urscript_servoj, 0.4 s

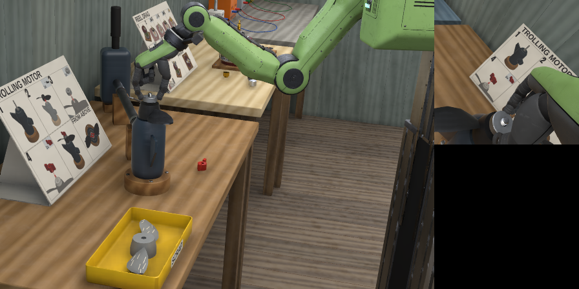R joints 29 -1 95 -88 -2, 616 -142 250, 0 0 -100, 100 4 0, 18, tips 15 24 124, 16 69 125, 7 45 62, -10 43 56. Torso joints 808. Base. Camera 687 1431 726, -15 -92 -36, -99 13 7
servoj([0.5088, -0.0248, 1.6659, -1.5282, -0.0338])
rq_move(207)
set_thumb([0.015, 0.024, 0.124])
set_index([0.016, 0.069, 0.125])
set_middle([0.007, 0.045, 0.062])
set_ring([-0.010, 0.043, 0.056])
set_torso([0.808])
set_base([0.000, 0.000, 0.0000])

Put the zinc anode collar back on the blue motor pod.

servoj([0.5012, -0.0246, 1.6530, -1.5088, -0.0340])
rq_move(247)
set_thumb([0.018, 0.040, 0.120])
set_index([0.017, 0.054, 0.121])
set_ring([-0.010, 0.044, 0.056])
set_base([0.000, 0.000, -0.0003])
